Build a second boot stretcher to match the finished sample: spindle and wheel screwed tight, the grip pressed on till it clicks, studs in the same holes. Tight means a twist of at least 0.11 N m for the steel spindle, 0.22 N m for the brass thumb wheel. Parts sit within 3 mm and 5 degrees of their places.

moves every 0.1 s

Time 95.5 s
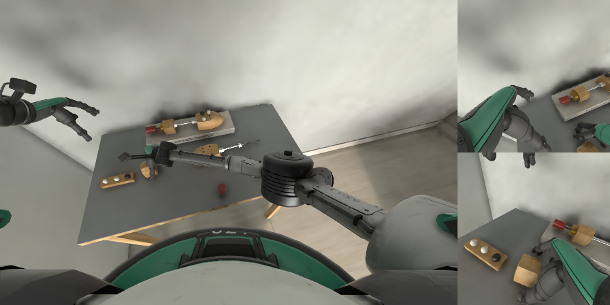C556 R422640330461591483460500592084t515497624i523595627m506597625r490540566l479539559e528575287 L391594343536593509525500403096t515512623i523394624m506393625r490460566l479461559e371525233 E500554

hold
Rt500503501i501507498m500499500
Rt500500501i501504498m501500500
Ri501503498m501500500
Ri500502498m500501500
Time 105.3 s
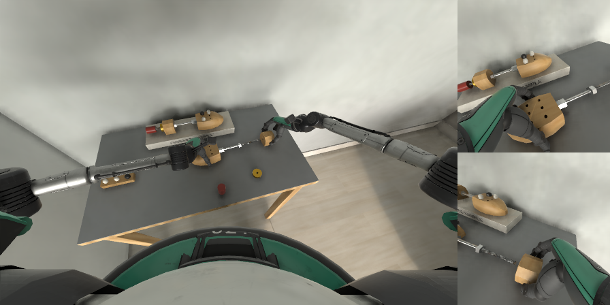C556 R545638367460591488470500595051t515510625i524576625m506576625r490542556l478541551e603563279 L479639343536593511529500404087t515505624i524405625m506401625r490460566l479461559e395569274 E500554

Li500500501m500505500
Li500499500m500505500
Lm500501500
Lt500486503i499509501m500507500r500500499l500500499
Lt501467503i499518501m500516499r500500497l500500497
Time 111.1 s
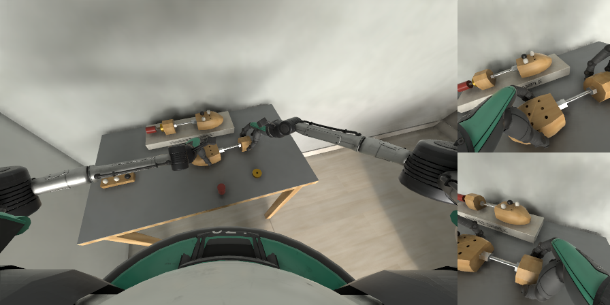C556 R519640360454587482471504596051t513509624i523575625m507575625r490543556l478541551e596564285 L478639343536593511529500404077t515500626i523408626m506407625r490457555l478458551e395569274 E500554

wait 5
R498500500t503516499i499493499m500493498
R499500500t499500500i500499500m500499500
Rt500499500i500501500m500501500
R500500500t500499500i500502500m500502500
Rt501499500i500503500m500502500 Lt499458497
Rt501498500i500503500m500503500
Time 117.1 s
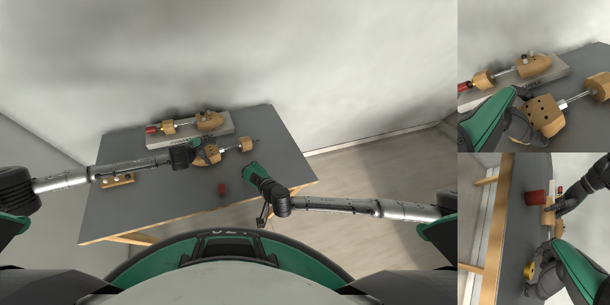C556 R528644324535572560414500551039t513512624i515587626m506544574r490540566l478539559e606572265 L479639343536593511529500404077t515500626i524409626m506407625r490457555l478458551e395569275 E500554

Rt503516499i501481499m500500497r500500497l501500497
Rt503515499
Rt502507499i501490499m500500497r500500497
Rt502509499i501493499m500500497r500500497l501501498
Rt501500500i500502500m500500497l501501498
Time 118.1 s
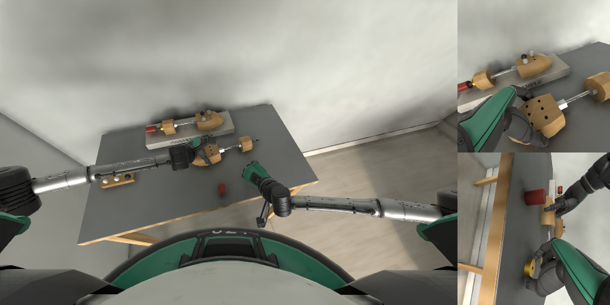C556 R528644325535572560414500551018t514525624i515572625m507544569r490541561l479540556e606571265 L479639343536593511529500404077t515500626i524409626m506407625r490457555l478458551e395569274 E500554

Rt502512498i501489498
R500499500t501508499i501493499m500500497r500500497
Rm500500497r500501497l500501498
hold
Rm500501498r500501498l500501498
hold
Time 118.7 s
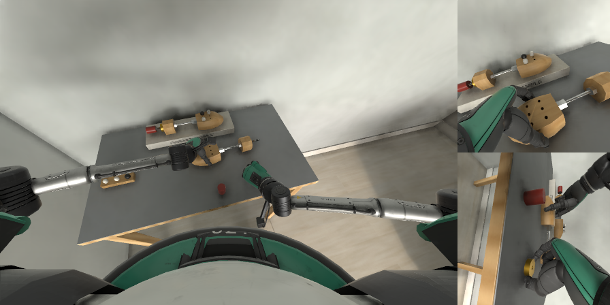C556 R528644325535572560414500551018t515525624i515572625m506545563r490543557l478542552e606571265 L479639343536593511529500404077t515500626i524409626m506407625r490457555l478458551e395569274 E500554

hold
R500491500e502495503
R500482501500500501500e506490503
R501472506497502507500t500509498i501491498r499501499
R502468513493504514500
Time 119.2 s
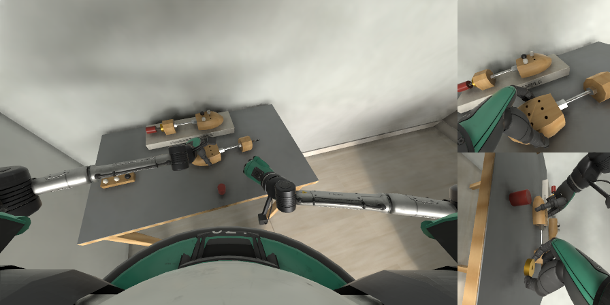C556 R528636326532576557415496553019t515525624i516572625m506545563r490543556l478542551e609568266 L479639343536593511529500404077t515500626i524409626m506407625r490457555l478458551e395569274 E500554

R504472526490505520500t500511497i501489498
R506479537487506524500t500513497i501487498
R507485541485508525500t501515496i502485497
R506487540485508525500t501517496i502482496
R506489538484508525500t502519495i502481495
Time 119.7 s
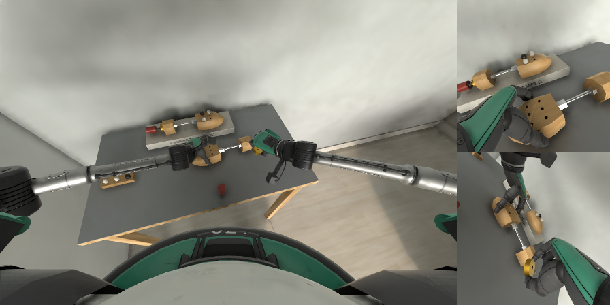C556 R530627343500594534429476566018t514525624i516571625m506545563r490543556l478542551e614558267 L479639343536593511529500404077t515500626i524409626m506407625r490457555l478458551e395569274 E500554

R508491537484509524500
R508493534484508521500t502521494i502479494e496480521
R508496530484507519500e493474526 Lt500459497i499523499m500521498
R507496525487506515500e491472526
R507497518491505510500
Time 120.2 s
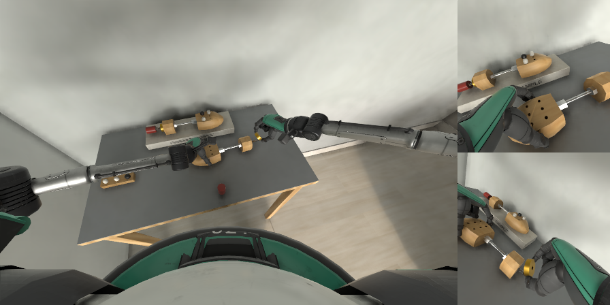C556 R532624358470595512447474581017t513525624i514571625m506545563r490543556l478542551e611547278 L479639343536593511529500404077t515500626i524409626m506408625r490457555l478458551e395569274 E500554

R501500510493503507500e488471523
R501502507494502506500
R507500510495503504500e476457529
R512498513495504503500e478469522
R509500509494503504500e482481515
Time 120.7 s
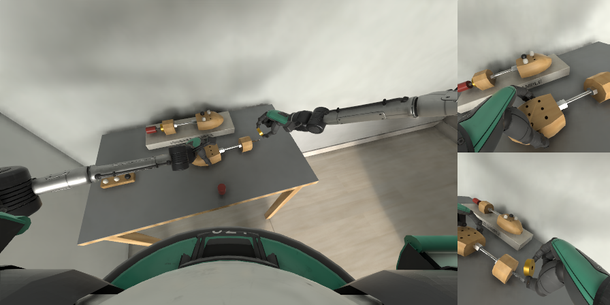C556 R534624362462592506453476585017t513525624i514571625m506545563r490543556l478542551e602529291 L479639343536593511529500404077t515500626i524409626m506408625r490457555l478458551e396569274 E500554

R506501508495502505500e486491511
R509501512493503507500e489498508
R515508514488504510500e489509508
R520511516484505513500e489519508
R523520507481506516500e490529506
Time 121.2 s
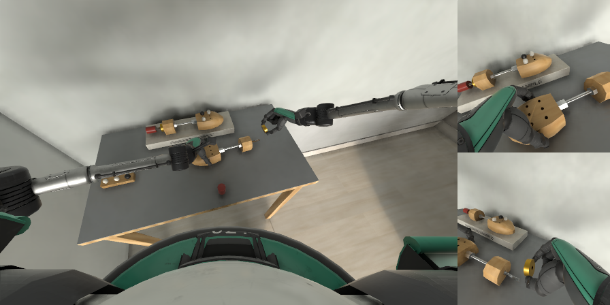C556 R541626369446583491463486592017t513525624i514571625m506545563r490543556l478542551e595530296 L479639343536593511529500404077t515500626i524409626m507408625r490457555l478458551e395569274 E500554

R523530496479507517500e491538502
R510533490483506513500e493539499
R493529491490504508500e494534497
R488519495496502504500e495522498
Re497508500
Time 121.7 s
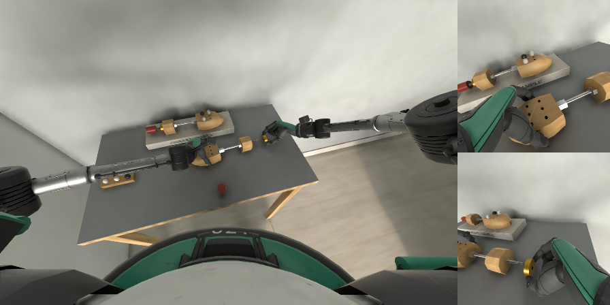C556 R542639365431569479470500595017t513525624i514571625m506545563r490543556l478542551e591547296 L479639343536593511529500404077t515500626i524409626m507408625r490457555l478458551e395569274 E500554

hold
hold
R500500500
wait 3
R498500501499501503500
R496500501498502505500e501510496
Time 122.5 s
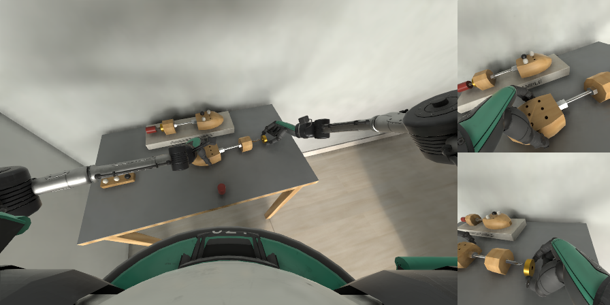C556 R541639365430569479471500596017t513525624i514571625m506545563r490543556l478542551e590548296 L479639343536593511529500404077t515500626i524409626m507408625r490457555l478458551e395569274 E500554

R495500501497503506500e502511495
R496500501498503506500
R497500500499502504500
hold
hold
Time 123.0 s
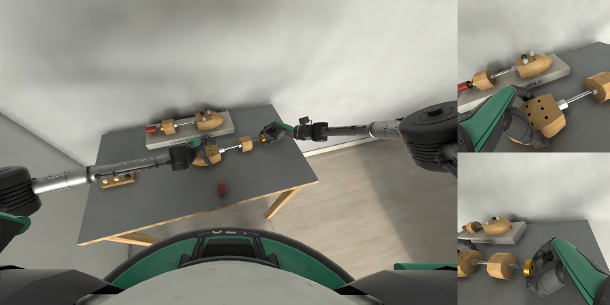C556 R539639365425562480474500597017t513525624i514571625m506545563r490543556l478542551e591552295 L479639343536593511529500404077t515500626i524409626m507408625r490457555l478458551e395569274 E500554

Lt501459498
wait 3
R498500499
R496501498500501499500
R496500498e506501496
R496499499e505503496
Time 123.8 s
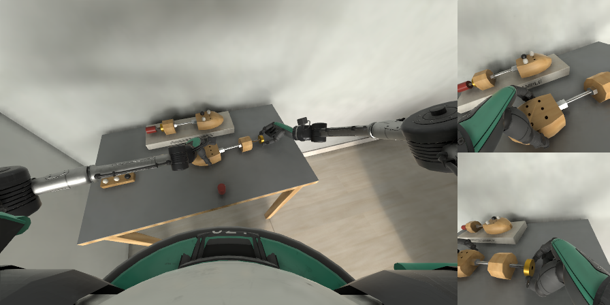C556 R538640364425563480475501597017t513525624i514571625m506545563r490543556l478542551e592552294 L479639343536593511529500404077t515500626i524409626m507408625r490457555l478458551e395569274 E500554

R497500499e503503497
R496500499e502502498
R497500499e502502498
R497500499e502502498
R498500499
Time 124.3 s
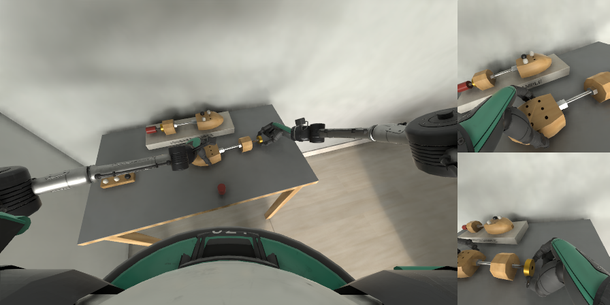C556 R536640364425563481475501597017t513525624i514571625m506545563r490543556l478542551e593553293 L479639343536593511529500404077t515500626i524409626m507408625r490457555l478458551e395569274 E500554

hold
hold
hold
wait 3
R494500498
R487500496
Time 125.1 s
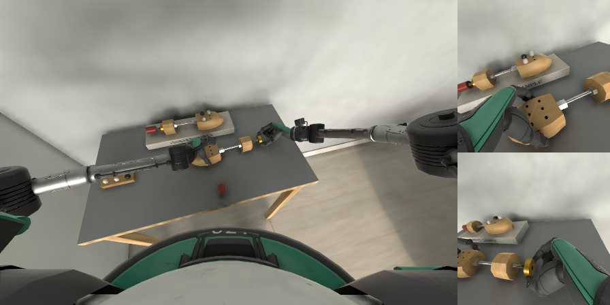C556 R535640364425563480475501597017t513525624i514571625m506545563r490543556l478542551e593553293 L479639343536593511529500404077t515500626i524409626m507408625r490457555l478458551e395569274 E500554

R484500495
R486499495
R489499497
R492499498
R494500498
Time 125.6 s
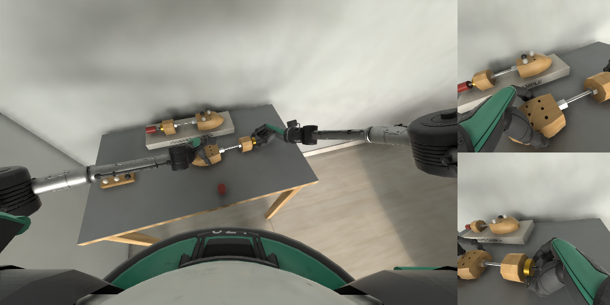C556 R529640362425563480475501597017t513525624i514571625m506545563r490543556l478542551e593553293 L479639343536593511529500404077t515500626i524409626m507408625r490457555l478458551e395569274 E500554

R495500498
R496500499
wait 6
R498500500t503511498i502490498
R499500500t500501500i500499500
R499500500t500499500i500501500
Rt500499500i500501500
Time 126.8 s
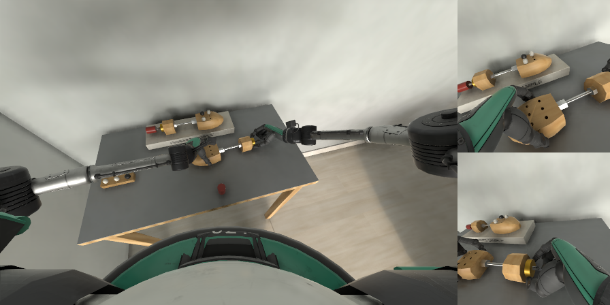C556 R528640361425563480475501597019t511524624i514572625m506545563r490543556l478542551e593553293 L479639343536593511529500404077t515500626i524409626m507408625r490457555l478458551e395569274 E500554

Rt500498500i500502500
R500500500t501498500i500502500
Rt502489500i500508500m500499504r500498504l501498502
Rt503489500i500508500m500500506r500499503l500499503 Lt502459498i498523499
Rt503491500i501506500m500500506r500498507l501498505
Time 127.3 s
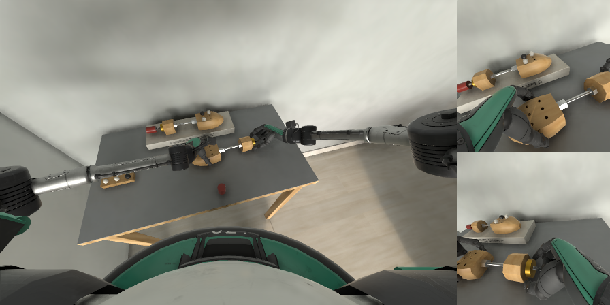C556 R528640361425563480475501597032t513515624i514580625m506544566r490542558l478541553e593553293 L479639343536593511529500404077t515500626i524409626m507408625r490457555l478458551e395569274 E500554

Rm500500506r500500504l500499504
R501498501m500499505r500500504
R503489501501500499500m500499504r500500502l500500502
R506480501503500496500r500500502
R507474497508501487500r500500502l501500502
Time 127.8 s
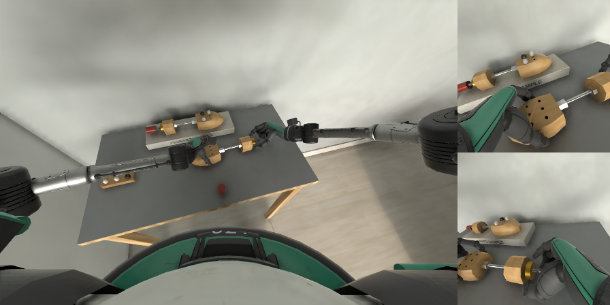C556 R529636361426565482476499597036t514511624i515582625m506543574r490541564l478540558e596549292 L479639343536593511528500404077t515500626i524409626m507408625r490457555l478458551e395569274 E500554

R506474491513501479500
R503480483516501475500r500499501
R502489477517501473500l500499501
R502493474516501473500r500499501
R503492474516501473500
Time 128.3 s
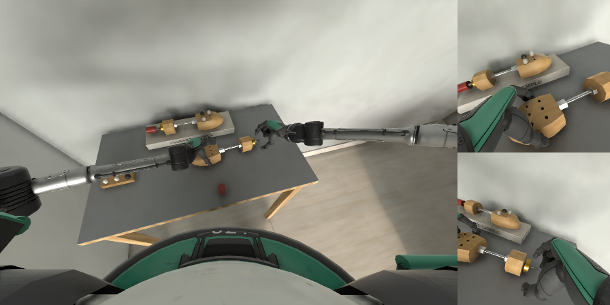C556 R533628353461592505475485596036t515511624i515582625m506543574r490540566l478539560e610542281 L479639343536593511528500404077t515500626i524409626m507408625r490457555l478458551e395569274 E500554

R503491473515501474500e509499489
R503491474514501477500e505499494
R502494484509500486500e502499498
R501499493503500494500
hold
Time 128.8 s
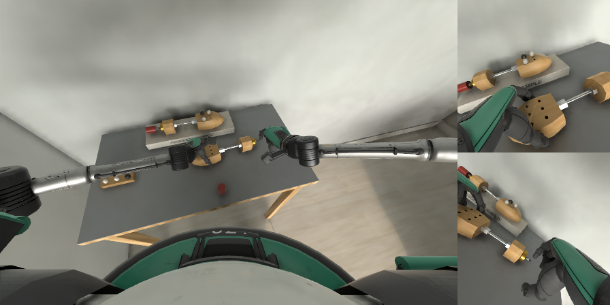C556 R535624344492597524470475592036t515511624i515582625m506543574r490540566l478539560e613541278 L479639343536593511528500404077t515500626i524409626m507408625r490457555l478458551e395569275 E500554

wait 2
R500501500
Rt501500501i500501500
Rt516508501i500511499m500500506r500500501
Rt543530494i503529494m498510532r500498514l501500504
Rt553553477i507548482m497553551r497524546l497508530
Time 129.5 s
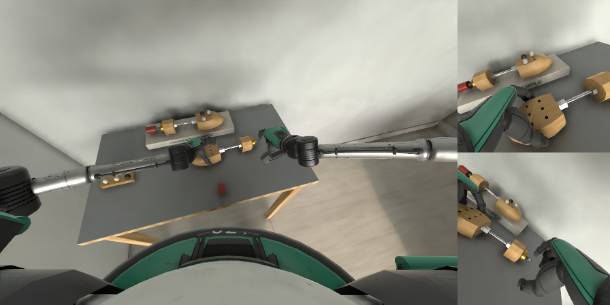C556 R535625344493597523470476592034t533520625i516594624m506543585r490539570l479539561e613541278 L479639343536593511528500404077t515500626i524409626m507408625r490457555l478458551e395569274 E500554

Rt537568460i509548475m498597529r492574548l487543544
Rt501567455i509531479m500598494r493604513l479576524
Rt486544469l484574495
Rt484520486i503503495m501520484l493541484
Rt490505499m500505495r500509491l500514489
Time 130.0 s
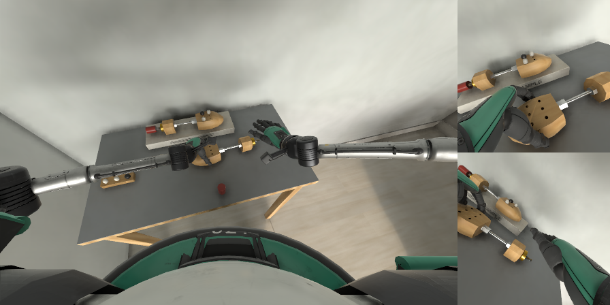C556 R535625344492597523470476592029t562601574i526640602m504651605r482640602l460614593e613541278 L479639343536593511528500404077t515500626i524409626m507408625r490457555l478458551e395569274 E500554

Rt515492499i500505494r500503497l502502499
Rt527485497i500505494m500501499l501503496
Rt526485495i500505494
Rt522485494
Rt517485495l500501499
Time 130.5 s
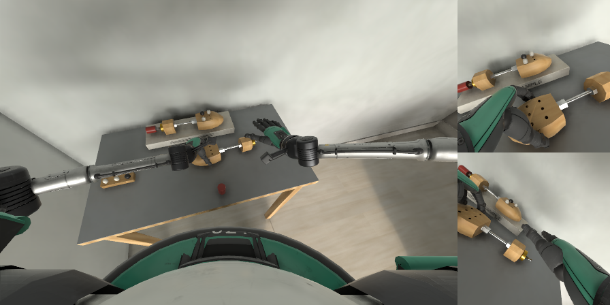C556 R535625344492597523470476592045t583589571i527645596m504653602r482645597l460622585e613541278 L479639343536593511528500404077t515500626i524409626m507408625r490457555l478458551e395569274 E500554

Rt515486495i501500500
Rt516481493i500499501
Rt516479492 Lt501459498
Rt514479491i500499501
Rt512478491i500499501
